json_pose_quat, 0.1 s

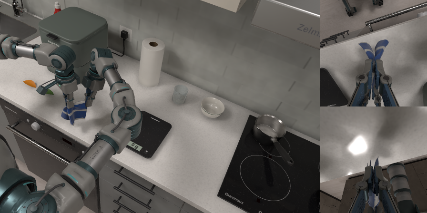R 513 20 108, -31 11 -94, -34 -94 0, 2. L 439 48 149, -1 0 -100, 34 94 0, 4. Base. Camera -94 -518 931, 66 24 -71, 46 -88 14
{"right": {"position": [0.513, 0.020, 0.108], "rotation": [0.027, -0.971, 0.171, 0.166], "gripper": 0.002}, "left": {"position": [0.439, 0.048, 0.149], "rotation": [0.004, -0.171, -0.985, -0.001], "gripper": 0.004}, "base": [0.000, 0.000, 0.000]}

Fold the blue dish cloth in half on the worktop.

{"right": {"position": [0.516, 0.018, 0.119], "rotation": [0.017, -0.978, 0.173, 0.111], "gripper": 0.001}, "left": {"position": [0.436, 0.050, 0.149], "rotation": [-0.060, -0.171, -0.983, 0.011], "gripper": 0.006}}
